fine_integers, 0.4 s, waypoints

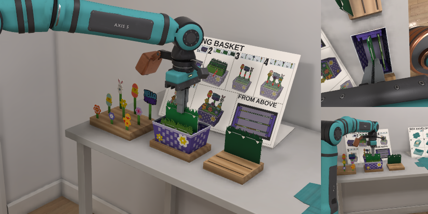R 435 -531 133, 0 0 -100, -92 39 0, 3. Camera -977 -875 735, 89 26 -38, 29 -96 3
43487,-53127,13324,-17351,26177,-21,315

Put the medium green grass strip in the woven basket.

43594,-53132,9691,-17359,26180,-62,31
